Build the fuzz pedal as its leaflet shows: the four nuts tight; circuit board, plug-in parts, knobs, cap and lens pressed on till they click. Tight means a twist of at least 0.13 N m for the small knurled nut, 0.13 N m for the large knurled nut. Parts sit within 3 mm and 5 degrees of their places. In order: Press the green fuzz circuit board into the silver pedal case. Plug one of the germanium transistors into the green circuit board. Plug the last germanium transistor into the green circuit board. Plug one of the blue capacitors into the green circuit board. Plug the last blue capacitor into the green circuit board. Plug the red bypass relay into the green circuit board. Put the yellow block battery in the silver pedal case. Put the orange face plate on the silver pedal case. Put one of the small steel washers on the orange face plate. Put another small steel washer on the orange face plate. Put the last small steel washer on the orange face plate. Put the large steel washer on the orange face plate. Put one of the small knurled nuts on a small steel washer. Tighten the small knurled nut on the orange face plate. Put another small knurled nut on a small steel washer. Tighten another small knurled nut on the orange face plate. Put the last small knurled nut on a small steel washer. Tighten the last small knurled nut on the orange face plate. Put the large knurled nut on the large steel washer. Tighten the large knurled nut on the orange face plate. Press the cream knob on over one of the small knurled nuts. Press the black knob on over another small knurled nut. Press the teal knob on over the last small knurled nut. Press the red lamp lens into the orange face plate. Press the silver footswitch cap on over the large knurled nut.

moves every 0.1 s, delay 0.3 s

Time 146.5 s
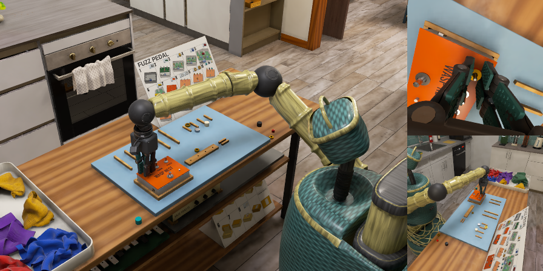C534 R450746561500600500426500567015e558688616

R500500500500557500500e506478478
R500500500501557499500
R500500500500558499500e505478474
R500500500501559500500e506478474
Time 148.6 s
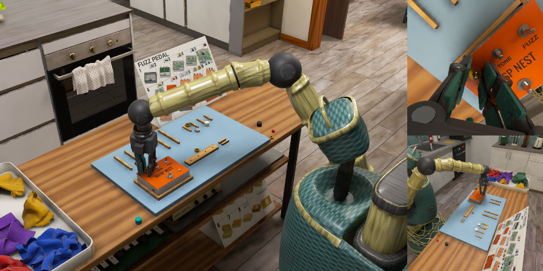C534 R450746561500600500597500474022e565659580

R521468512500492501511e526488515
R537478523499485500500e537487531
R550494533499478500500e547489544
R556507536499471500500e551495553
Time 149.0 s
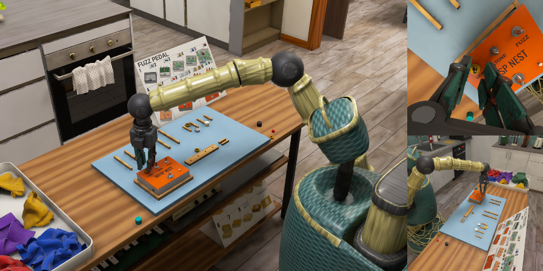C534 R451739562500600500597500475022e568657580

R558510537499467500500e553502557
R557510537499463500500e553508558
R557510537500460501500e553515558
R558511537500458501500e555521558
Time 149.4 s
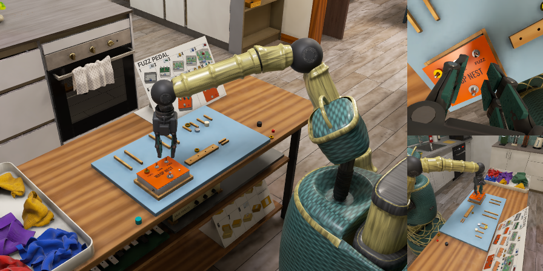C534 R474735576499600499599501513033e593653603

R559511536500457500500e555527557
R558511536500456500500e556532554
R559510536500455501500e559536550
R560510537500455501500e561540545
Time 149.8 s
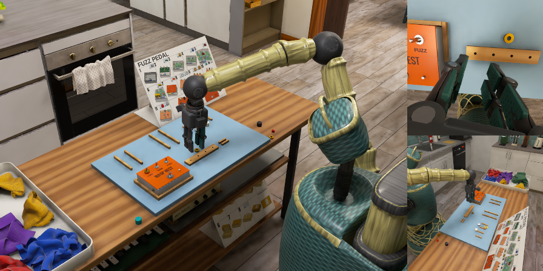C534 R495739590497600498580504560033e611658622

R560510537500456501500e561543540
R558511537500458501500e561545534
R558510537500459501500e562546527
R557510537501462501500e560546520
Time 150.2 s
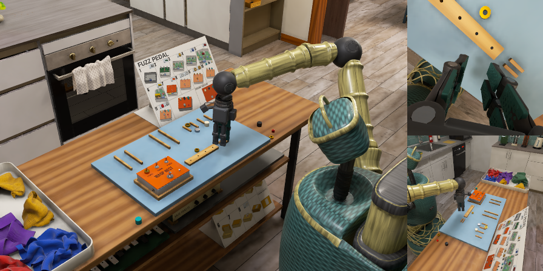C534 R524744608497600496518505598033e643678648

R556510536501465501500e559546515
R551510533500471501500e554542509
R545508529500477501500e547537504
R538506524500482500500
